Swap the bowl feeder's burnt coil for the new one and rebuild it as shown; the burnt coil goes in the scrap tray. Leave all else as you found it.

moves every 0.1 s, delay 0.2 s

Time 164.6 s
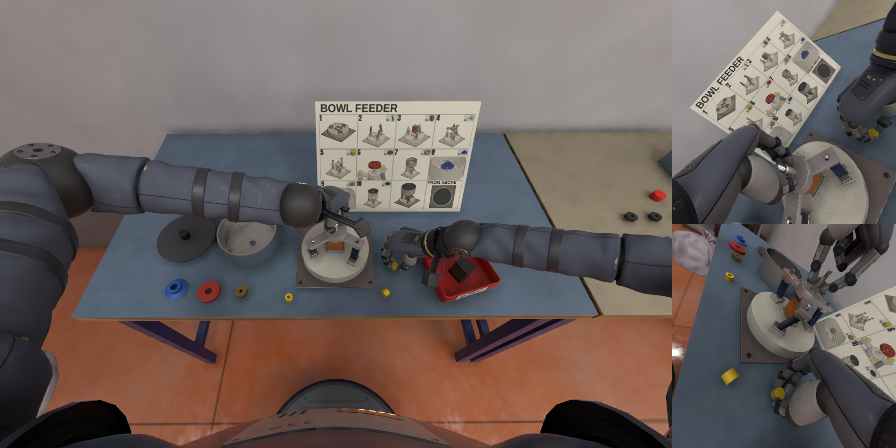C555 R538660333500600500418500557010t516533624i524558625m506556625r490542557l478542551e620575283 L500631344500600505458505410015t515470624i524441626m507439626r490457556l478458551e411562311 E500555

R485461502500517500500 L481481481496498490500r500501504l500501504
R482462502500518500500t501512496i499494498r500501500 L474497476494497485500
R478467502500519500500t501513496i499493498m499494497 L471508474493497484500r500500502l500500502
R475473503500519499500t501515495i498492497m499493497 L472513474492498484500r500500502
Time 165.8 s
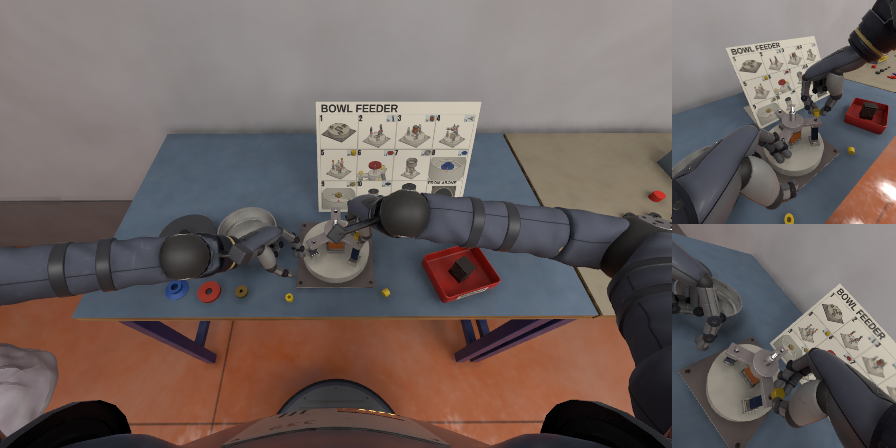C555 R513632337500600500466500594009t515533624i524558625m506556625r490543556l478542551e602583297 L476641318560579484471503404031t515476624i524430626m507430626r490460566l479461560e373573271 E500555

L488526489495498488500
L492517492497498492500
L497508496498499496500
hold
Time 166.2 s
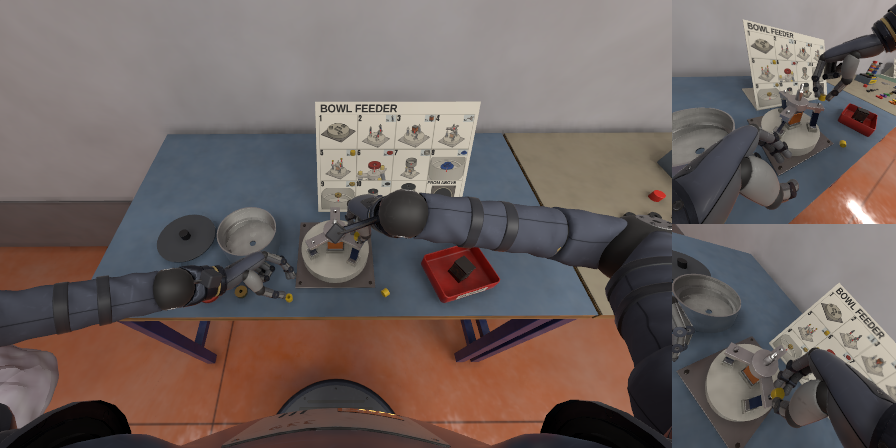C555 R513632337500600500466500594009t515533624i524558625m506556625r490543556l478542551e602583297 L471651313572566481474500403031t515476624i524430626m507430626r490460566l479461560e372580262 E500555

L501500501
hold
hold
hold
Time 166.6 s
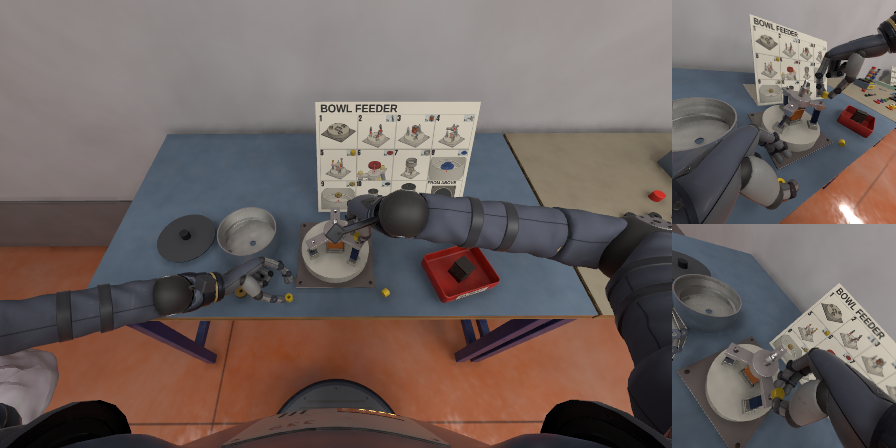C555 R513633336500600500466500594009t515533624i524558625m506556625r490543556l478542551e602583297 L471652312574564480474500403031t515476624i524430626m507430626r490460566l479461560e372580262 E500555

R501505501
R502509502
R501509501
R500507500
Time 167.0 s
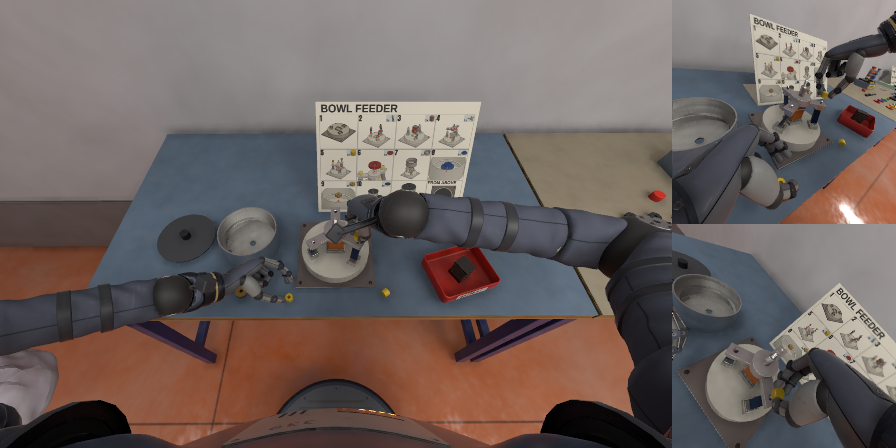C555 R514634337500600500466500594009t515533624i524558625m506556625r490543556l478542551e602584297 L471652312574564480475500403031t515476624i524430626m507430626r490460566l479461560e372580262 E500555

R500506499
R500506500
R500506500
R500506500
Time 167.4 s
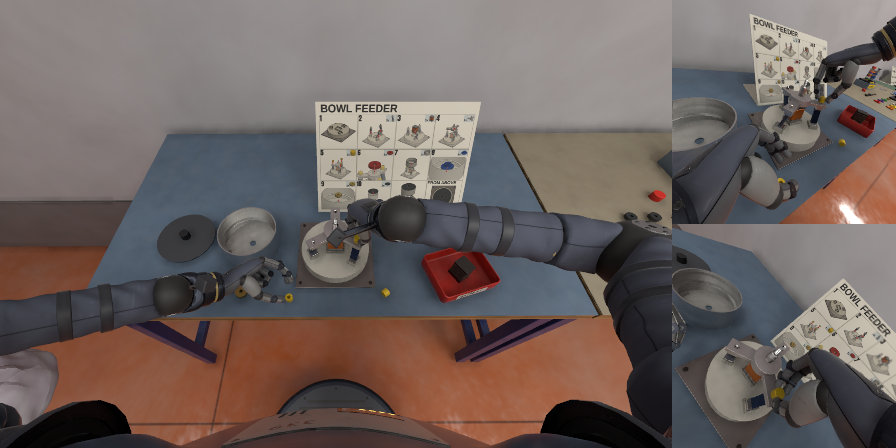C555 R514637337500600500466500594009t515533624i524558625m506556625r490543556l478542551e602585296 L471652312574564480474500403031t515476624i524430626m507430626r490460566l479461560e372580262 E500555

R501503500t501513496i498493498m500494497
R501501500t501515495i498492497
R501501500t501516495i498491497m500493497
hold
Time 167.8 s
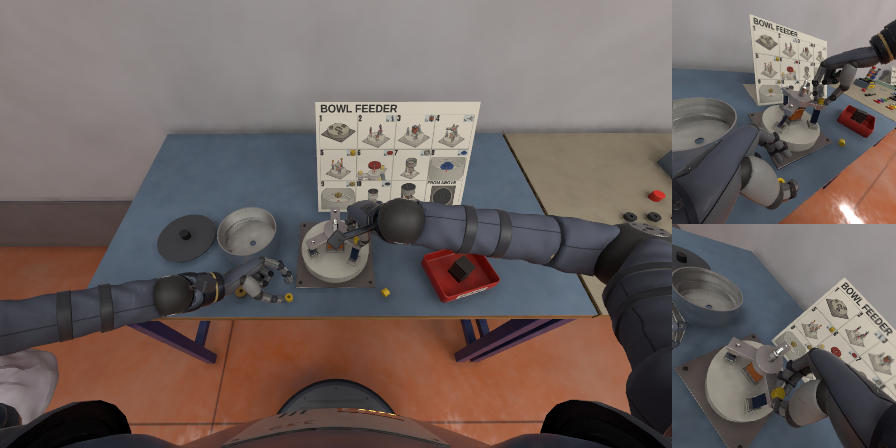C555 R514638337500600500466499594009t515533624i524558625m506556625r490543556l478542551e602585296 L471652312574564480475500403031t515476624i524430626m507430626r490460566l479461560e372580262 E500555

hold
R500501500t501508498i499496499m500496499
R500500500t500499500i499500500m500499500
Rt500498500i500501500m500501500
Rt500497500i500503500m500503500
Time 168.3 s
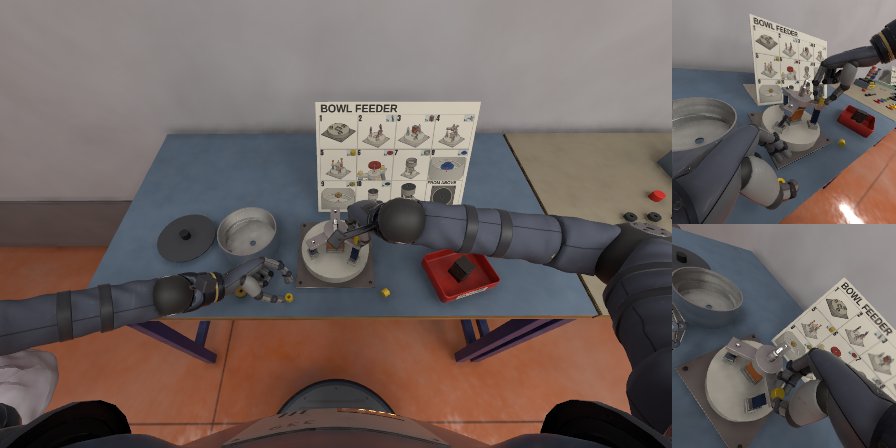C555 R514637337500600500466500594010t516532624i524558626m507556626r490543556l478542551e602585296 L471652312574564480474500403031t515476624i524430626m507430626r490460566l479461560e372580262 E500555

Rt500497500i500504500m500504500
R500497499t500493500i500509500m500512500r500499502l500499501
R501488499i500509500m500512500r500500504l501498505e502492503
R502479497501500499500t500496500r500499503l500498503e503487505
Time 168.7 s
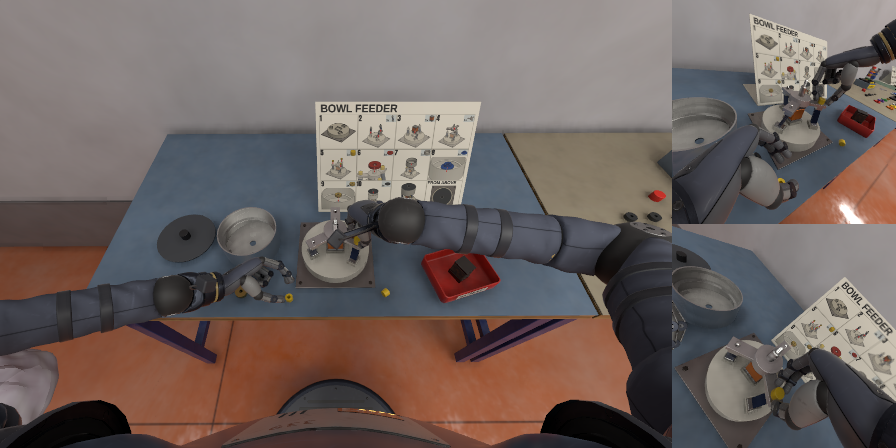C555 R514637337500600500466500594020t515528624i524563626m507561626r490543556l478542551e602585296 L471652312574564480474500403031t515476624i524430626m507430626r490460566l479461560e372580262 E500555

R506482490503498494500r500498506l501498505
R510491483505496489500l500500503
R513499478507495487500r500500504
R515504476508495486500r500500502l500500502
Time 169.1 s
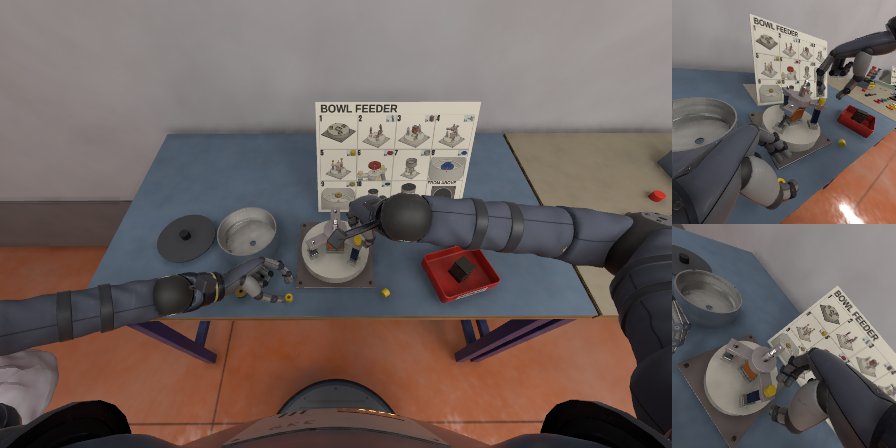C555 R517631333508600505463499593032t515524624i524570626m507570626r490540563l479540557e603581297 L471652312574564480474500403031t515476624i524430626m507430626r490460566l479461560e372580262 E500555

R514509477507495485500r500500502
R512514479507494485500
R509518483507494485500l500499501
R507522485508495485500e486510504
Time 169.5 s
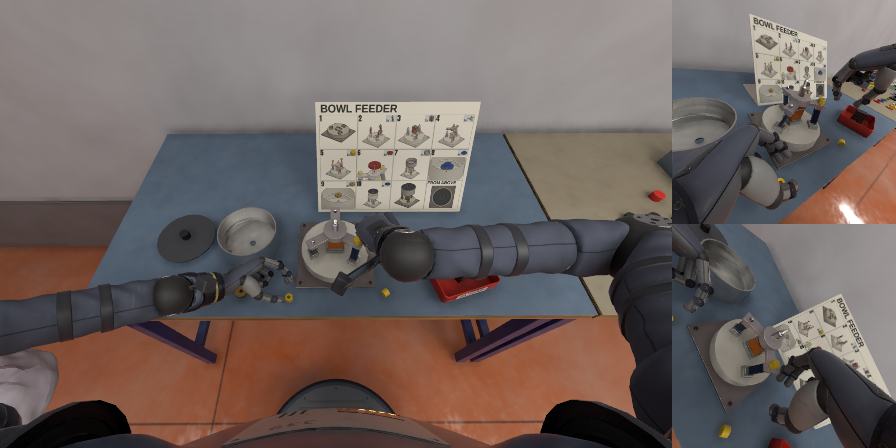C555 R523634324528594518455497589032t515524624i524570626m507570626r490540565l478540559e602583297 L471652312574564480474500403031t515476624i524430626m507430626r490460566l479461560e372580262 E500555

R506525487508495485500
R507527487507495485500
R507527487507495485500l501500500
R506526488507495486500
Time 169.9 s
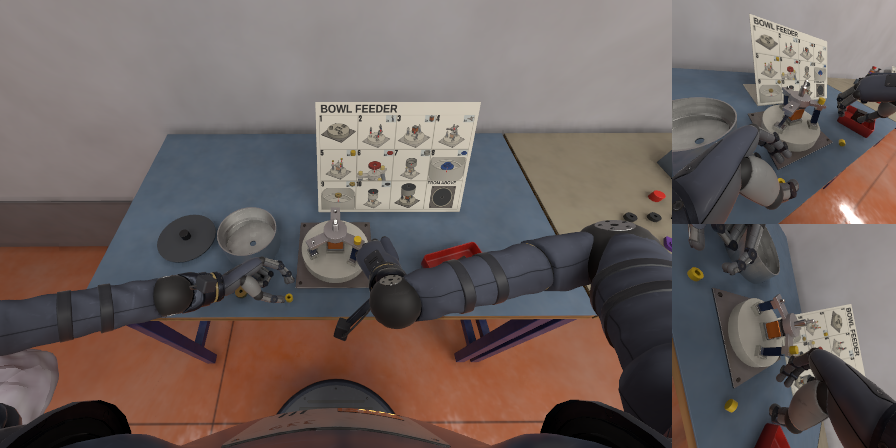C555 R528646317549581532447498584032t515524624i524570626m507570626r490540566l478539559e596589298 L471652312574564480475500403031t515476624i524430626m507430626r490460566l479461560e372580262 E500555

R505520491505496489500
R504513494504497493500
R502507497
hold
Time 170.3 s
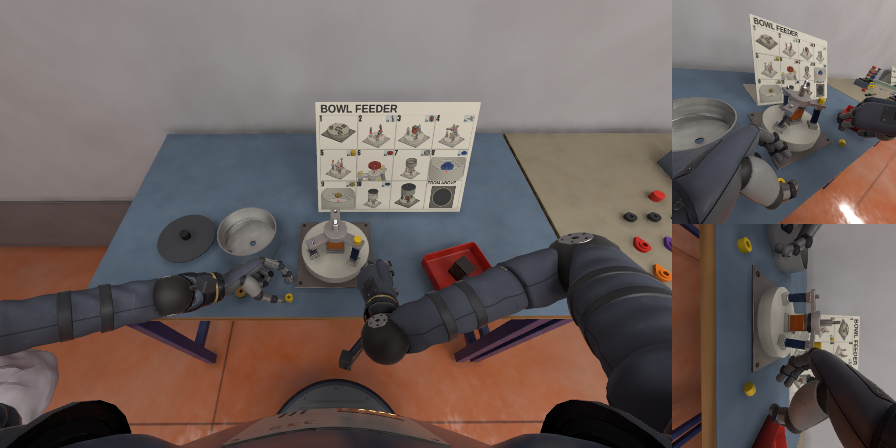C555 R530652315557571541442500581032t515524624i524570626m507570626r490540566l479539559e591594297 L471652312574564480475500403031t515476624i524430626m507430626r490460566l479461560e372580262 E500555

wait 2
Rt500499500i500502500m500499499
Rt499492502i498511502m499491494
Rt500479502i496523502m498478478
Rt500470500i494530499m499477463
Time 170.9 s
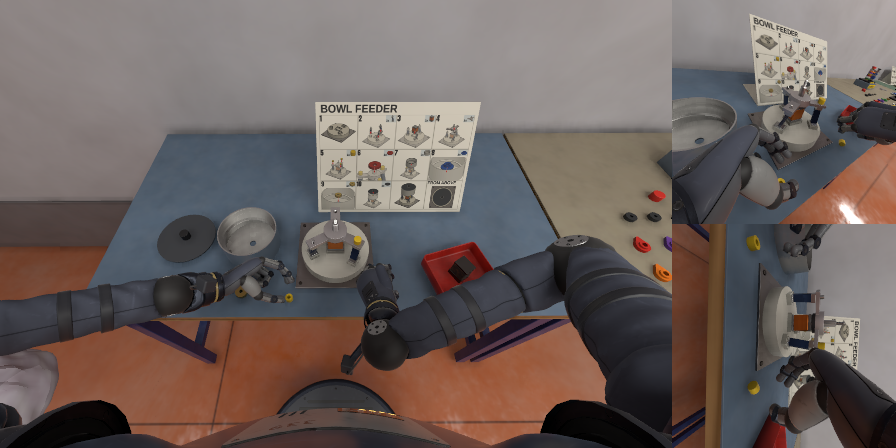C555 R530653314557571541442500581032t515523624i524571626m506569625r490540566l479539559e591595297 L471652312574564480474500403031t515476624i524430626m507430626r490460566l479461560e372580262 E500555

Rt500473497i494524496m502484459
R500500500500500499500i495513496m502494475
Rt500492498m500499487
Rm500500494
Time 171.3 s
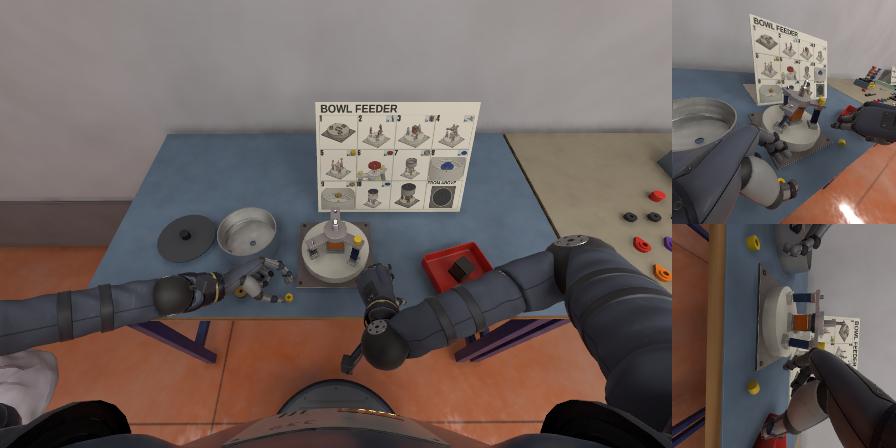C555 R530653314557571541442500581066t515492624i518602625m506544583r490540566l479539559e591595297 L471652312574564480474500403031t515476624i524430626m507430626r490460566l479461560e372580262 E500555

Rm500500496
R500502499t500508501i499492500
R500506499t500511501i499488500e498500501
R500509500t500514501e498501501
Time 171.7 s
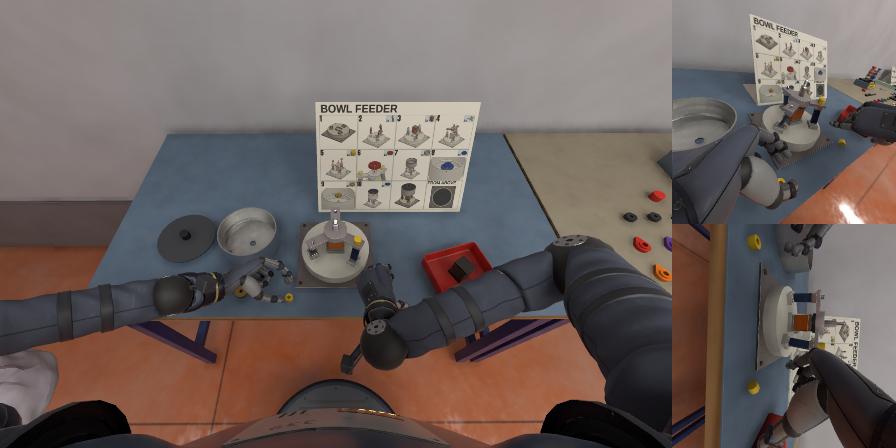C555 R530653314558570541442500581070t515488623i516602625m506544574r490540566l479539559e590595297 L471652312574564480474500403031t515476624i524430626m507430626r490460566l479461560e372580262 E500555

R500509501t500513500i500489500
R500509500t500512500i500487500
R500509500t500513500i500487500
R501509500t500512500i500488500
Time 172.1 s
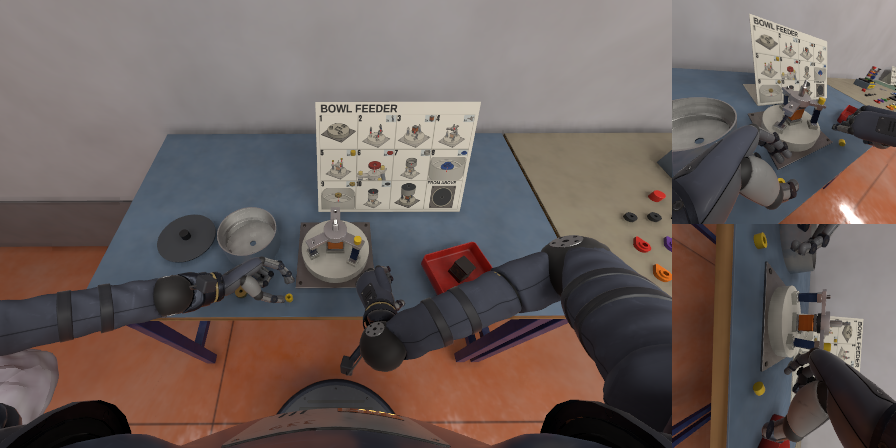C555 R530657314558570541442500581046t515504624i515587625m506543574r490540566l479539559e590596297 L471652312574564480474500403031t515476624i524430626m507430626r490460566l479461560e372580262 E500555

R501509500t500511500i500490500
R500509500t500509500i500495500
R500510500t499500500i500499500
R500510500t501502499i501494499m500500499
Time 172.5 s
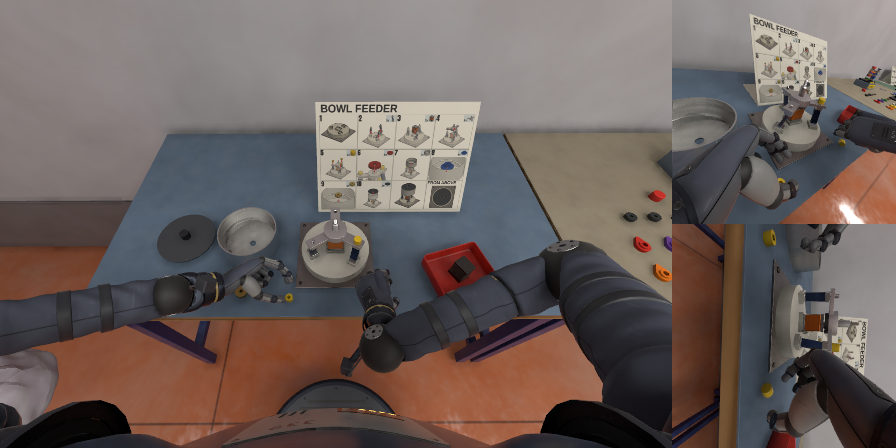C555 R530661315558570541442500581023t515520624i515571625m506543574r490540566l479539559e589598296 L471652312574564480475500403031t515476624i524430626m507430626r490460566l479461560e372580262 E500555

R500510500t500502500i500498500m500500501
R500507500i500497500m500501500
R500503500t501510499i501493499m500500498r500500498l500501498
Rt500501500i500499500m499500500r500500501l500501500
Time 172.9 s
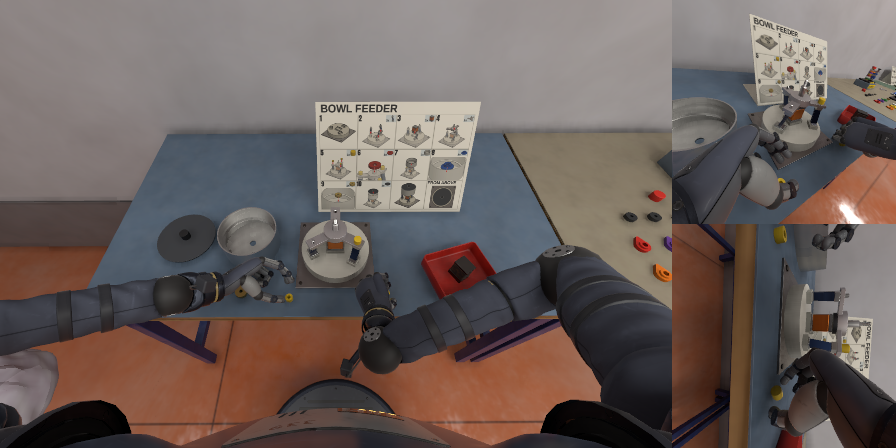C555 R530665315558570541442500581020t515522624i515569625m506543574r490540566l479539559e588599294 L471652312574564480475500403031t515476624i524430626m507430626r490460566l479461560e372580262 E500555

Rt500507499i500494499m500500499r500500499l500500499
Rt499497501i499504501m500500502r500500501l500500501
Rt499503501i499498501
Rt500503501i500498501l500500501
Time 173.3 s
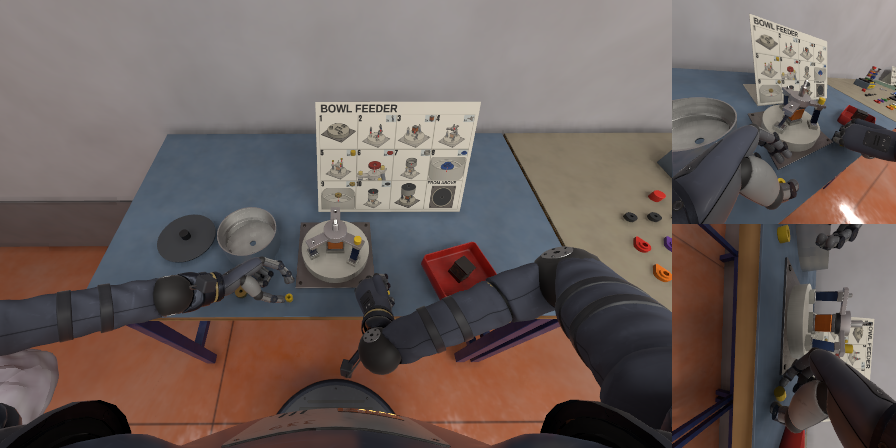C555 R530665315558570541442500581012t515528624i516565625m506543573r490540565l479539559e588599294 L471652312574564480475500403031t515476624i524430626m507430626r490460566l479461560e372580262 E500555

Rt500505500i500495500
Rt500506500i501493500
Rt500506500i501494500
Rt500501500i500497500
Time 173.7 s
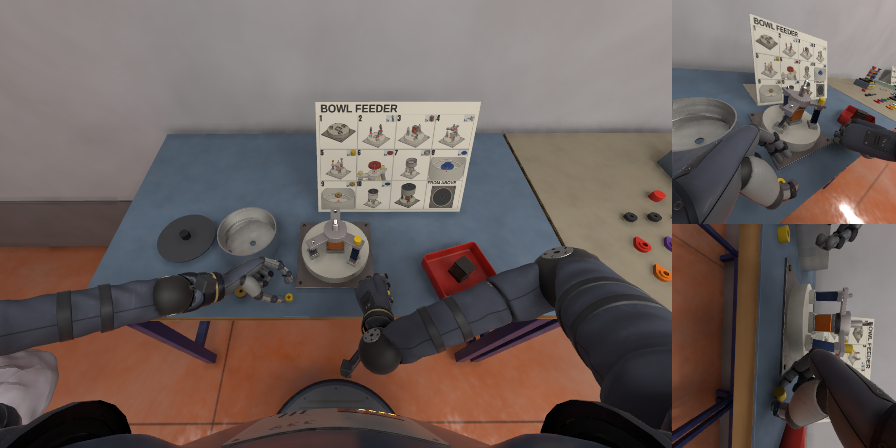C555 R530665315558570541442500581007t515531625i515562626m506543574r490540566l479539559e588599294 L471652312574564480475500403031t515476624i524430626m507430626r490460566l479461560e372580262 E500555

Rt501505498i501494498m500500499l500500499
Rt501507497i501492497m500500497r500500497l500500497
Rt501508497l501500497
Rt501510498i501491498m500500497
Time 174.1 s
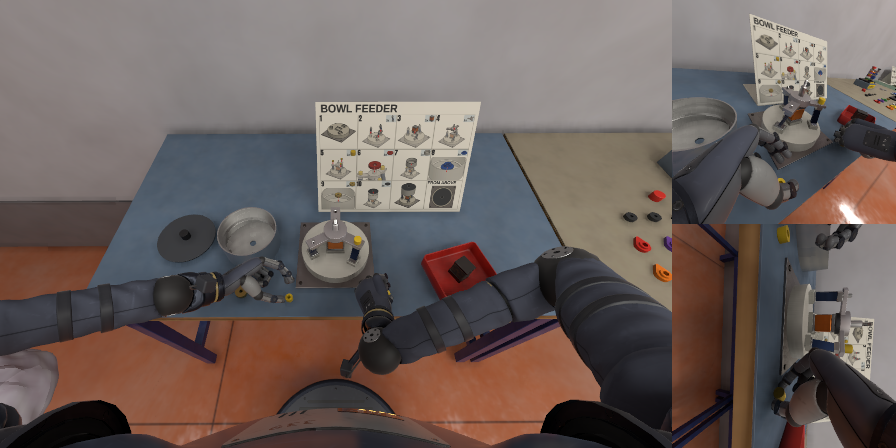C555 R530665315558570541442500581005t515532624i516560626m506544573r490540564l478539558e588599294 L471652312574564480475500403031t515476624i524430626m507430626r490460566l479461560e372580262 E500555

Rm500500497r500500497l501501498
Rt501509498m500500497l500500498
Ri501491497m500500497r500500497l500500498
Rm500500497r500500497l500500498
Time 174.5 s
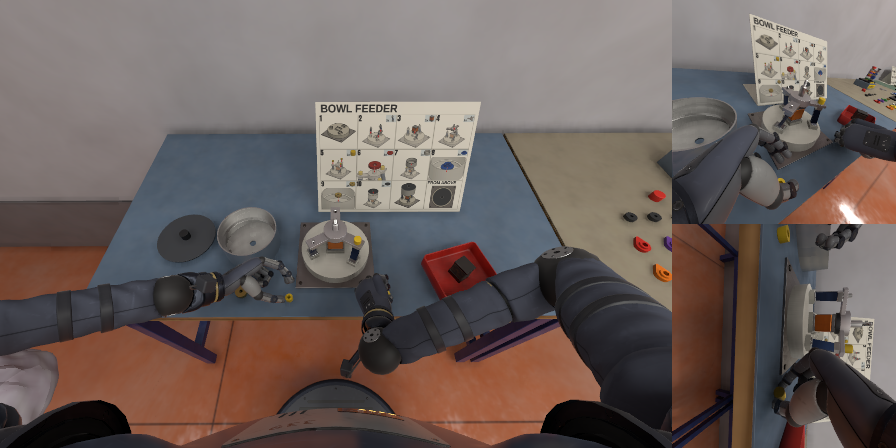C555 R530665315558570541442500581005t515532625i516560626m506544570r491540561l479540555e589599294 L471652312574564480474500403031t515476624i524430626m507430626r490460566l479461560e372580262 E500555

hold
R500497500500500502500m500500497r499501498l500501498
R501492502498501504500e506493503
R502491504497502507500e511489503
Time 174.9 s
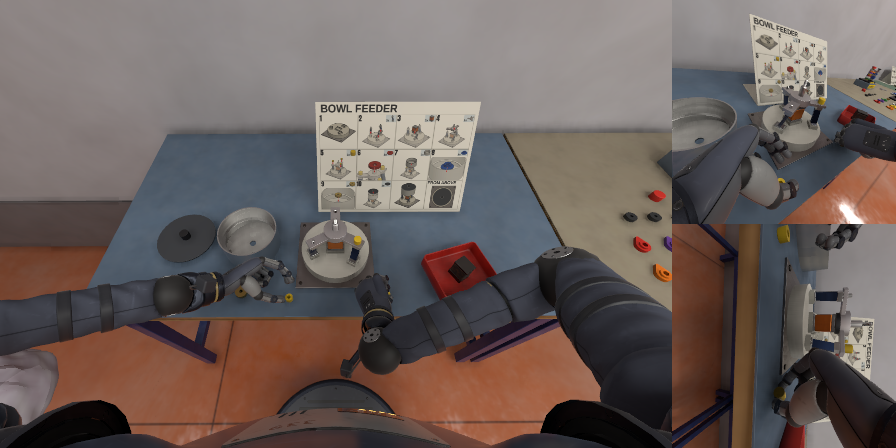C555 R530664315556572541442500581005t515532625i515560626m506544566r490541558l479540553e589599294 L471652312574564480474500403031t515476624i524430626m507430626r490460566l479461560e372580262 E500555

R502493506495503510500m500501499r500502499
R503495509494504513500
R505495511493505515500
R506495512492505516500
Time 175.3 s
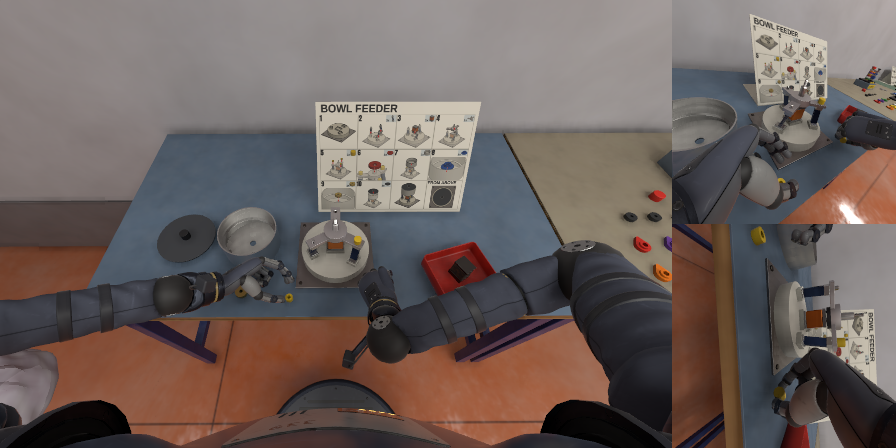C555 R530662317548581534446497584005t515532625i515560626m507545565r490542557l479541552e596594294 L471652312574564480475500403031t515476624i524430626m507430626r490460566l479461560e372580262 E500555

R505495512492504516500
R505495513493504516500
R505495513493505516500e521484492
R505497512493505516500e520485491
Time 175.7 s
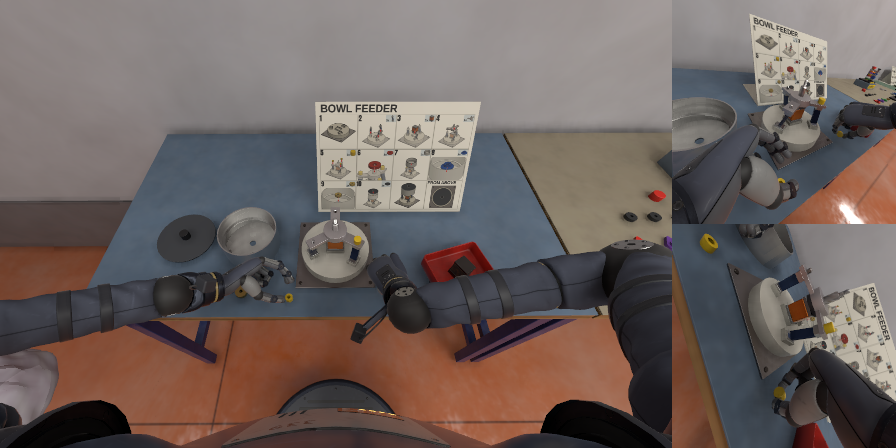C555 R532661322529594521452495588005t515532625i515560626m507545565r490543557l479541552e606588290 L471652312574564480475500403031t515476624i524430626m507430626r490460566l479461560e372580262 E500555

R505498513493505516500e518487490
R506499513493505516500
R506500512492505516500
R505502511492505516500
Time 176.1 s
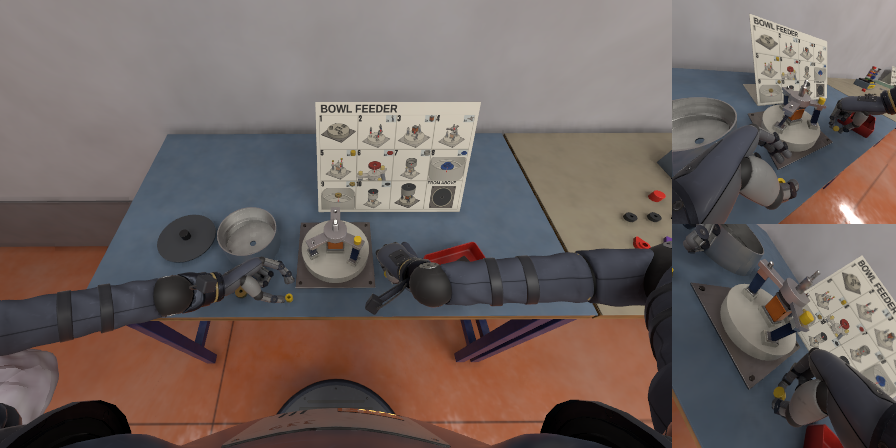C555 R533660328504600507462495592005t515532625i515560626m507545565r490543557l479541552e614582286 L471652312574564480474500403031t515476624i524430626m507430626r490460566l479461560e372580262 E500555

R505502512493504516500
R506503512493504516500
R506503512493505516500
R506504512493505516500
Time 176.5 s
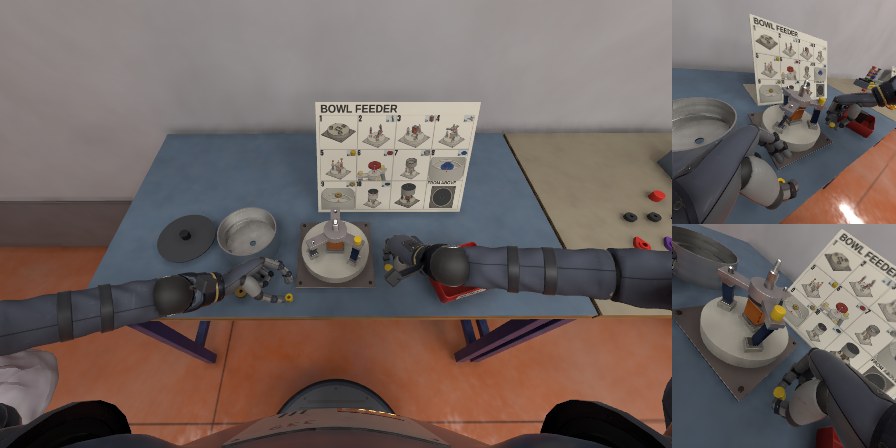C555 R535661332483598497468497595005t515532625i515560626m507545565r490543557l479541552e619580282 L471652312574564480474500403031t515476624i524430626m507430626r490460566l479461560e372580262 E500555

R505504512493505516500
R505503512493505516500
R505503512493505516500
R505504511493505516500
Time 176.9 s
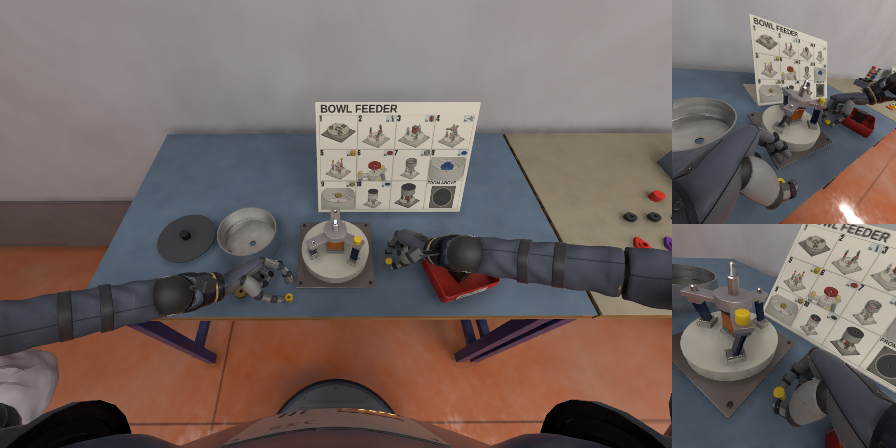C555 R536662337459591489476501597005t515532625i515560626m507545565r490543557l479541552e620579281 L471652312574564480475500403031t515476624i524430626m507430626r490460566l479461560e372580262 E500555

R505504511493504516500
R505504510494504513500
R503502508495503509500
R501502504497502506500
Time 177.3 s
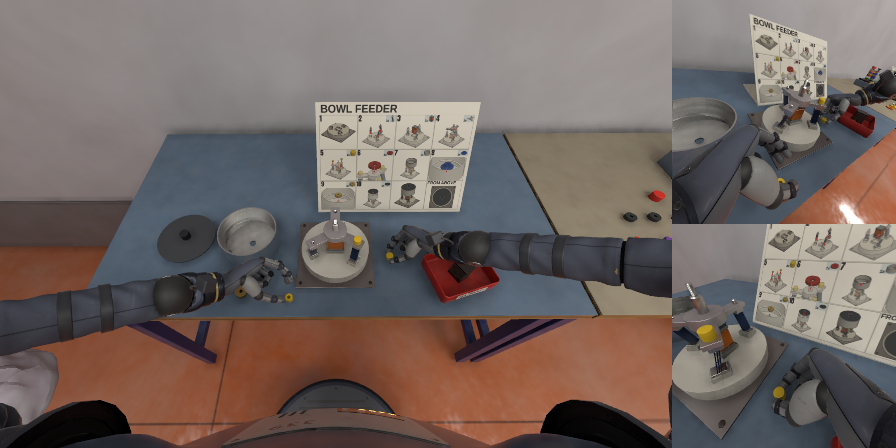C555 R537664341438576483482507598005t515532625i515560626m507545565r490543557l479541552e618576285 L471652312574564480475500403031t515476624i524430626m507430626r490460566l479461560e372580262 E500555

R501500502
hold
hold
hold
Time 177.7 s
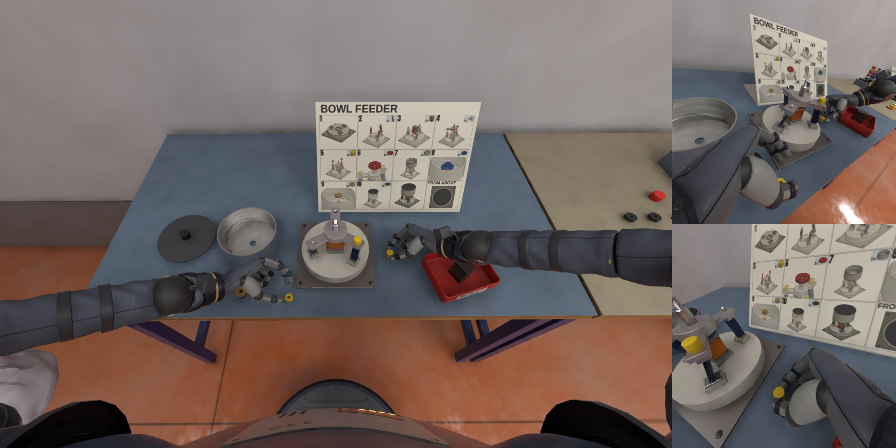C555 R538664342434574483483507598005t515532625i515560626m507545565r490543557l479541552e617574287 L471652312574564480475500403031t515476624i524430626m507430626r490460566l479461560e372580262 E500555

R500502500
R500505500
R500505500
R500504500
hold
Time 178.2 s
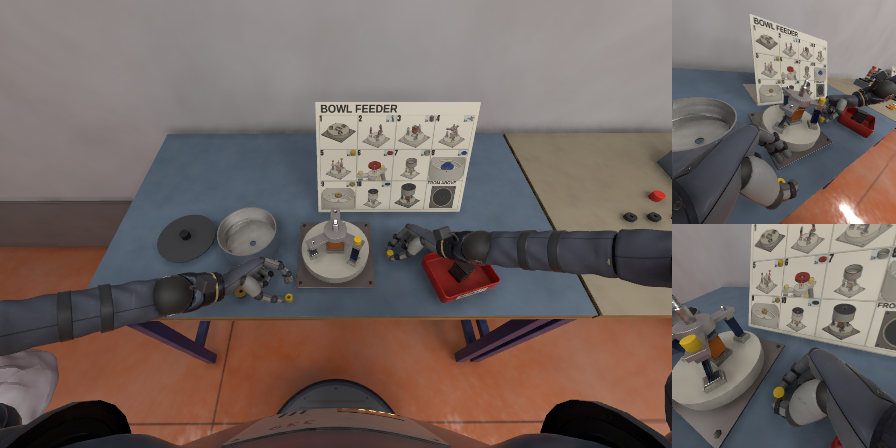C555 R538665342435574483483508598005t515532625i515560626m507545565r490543557l479541552e617575287 L471652312574564480475500403031t515476624i524430626m507430626r490460566l479461560e372580262 E500555

R500502499
hold
hold
Rt502508498i501493498
Rt502507498i501494498m500499501r500499501l500500501
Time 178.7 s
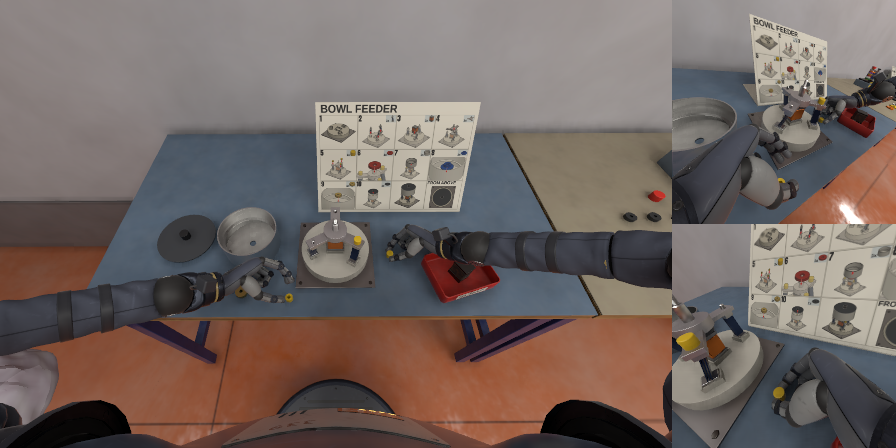C555 R538665343434574483483507598006t515532625i516559626m507545565r490543557l479541552e617576287 L471652312574564480475500403031t515476624i524430626m507430626r490460566l479461560e372580262 E500555

Rt502506499i501495499m500499502r500499502
Rl500500502
R500502499i500496499m500500502r500500502
Rm500500502l501499502
